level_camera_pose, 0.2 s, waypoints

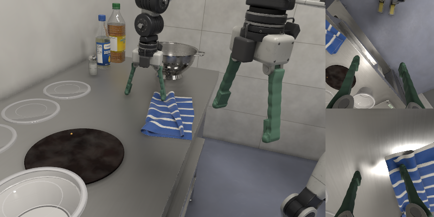R -37 406 927, -1 100 0, 97 1 -22, 122. L 169 237 459, 0 100 0, 47 0 -88, 124. Camera 421, 3 45 89, 100 -7 0
R491601482499600500597501478122 L542559365500600500547500412124

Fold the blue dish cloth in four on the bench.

R492599482498600500597502477082
